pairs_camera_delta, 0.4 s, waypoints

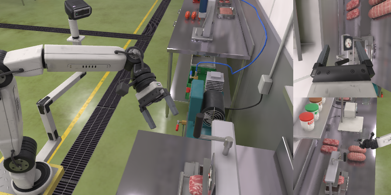R 43 54 628, 44 86 -26, -72 51 48, 68. Camera 1772, 0 -80 -60

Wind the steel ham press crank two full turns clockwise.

position x=+35 y=-6 z=+42 rotation rx=-24.8 ry=-27.8 rz=-6.5
